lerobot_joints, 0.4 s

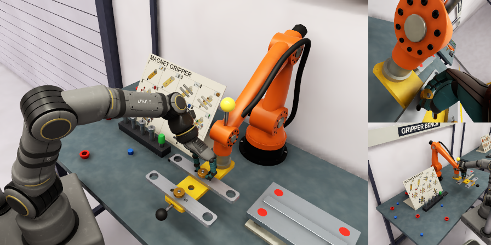R joints -126 -19 -122 106 -59 64 98, 487 -121 166, 1 0 -100, 35 -94 1, 22, tips 11 21 104, 17 54 105, 3 57 105. Torso joints 553. Base. Camera 123 -597 782, 42 68 -60, 86 -52 1
{"j1.pos": -125.7, "j2.pos": -18.8, "j3.pos": -122.4, "j4.pos": 105.7, "j5.pos": -59.1, "j6.pos": 63.5, "j7.pos": 97.7, "grip.pos": 27, "thumb_x.pos": 10.8, "thumb_y.pos": 21.1, "thumb_z.pos": 104.3, "index_x.pos": 17.2, "index_y.pos": 54.3, "index_z.pos": 105.1, "middle_x.pos": 3.1, "middle_y.pos": 57.1, "middle_z.pos": 105.5, "t1.pos": 552.8, "forward.pos": 0.0, "left.pos": 0.0, "turn_left.pos": 0.0}

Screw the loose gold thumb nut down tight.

{"j1.pos": -125.6, "j2.pos": -18.6, "j3.pos": -122.4, "j4.pos": 106.0, "j5.pos": -58.8, "j6.pos": 64.0, "j7.pos": 98.0, "grip.pos": 36, "thumb_x.pos": 10.9, "thumb_y.pos": 15.9, "thumb_z.pos": 104.4, "index_x.pos": 15.4, "index_y.pos": 59.5, "index_z.pos": 105.4, "middle_x.pos": 3.3, "middle_y.pos": 61.7, "middle_z.pos": 105.4, "t1.pos": 552.7, "forward.pos": -0.2, "left.pos": 0.0, "turn_left.pos": 0.0}
